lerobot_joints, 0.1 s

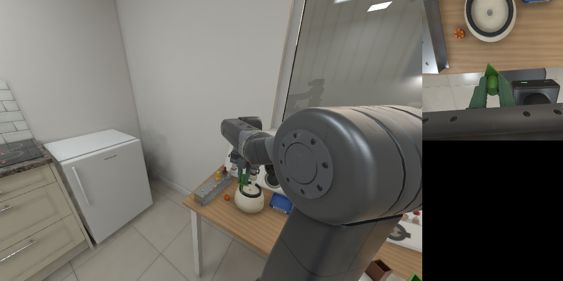R joints -45 10 84 0 86 43, 377 226 229, 0 1 -100, 3 -100 -1, 17. Torso joints 255. Base. Camera -94 55 595, 76 54 -37, 58 -81 0
{"j1.pos": -44.9, "j2.pos": 10.2, "j3.pos": 83.8, "j4.pos": 0.4, "j5.pos": 85.8, "j6.pos": 42.9, "grip.pos": 15, "t1.pos": 255.0, "forward.pos": 0.0, "left.pos": 0.0, "turn_left.pos": 0.0}

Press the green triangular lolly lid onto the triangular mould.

{"j1.pos": -38.7, "j2.pos": 6.8, "j3.pos": 87.2, "j4.pos": 0.3, "j5.pos": 86.0, "j6.pos": 37.7, "grip.pos": 0, "t1.pos": 255.0, "forward.pos": 0.0, "left.pos": 0.0, "turn_left.pos": 0.0}
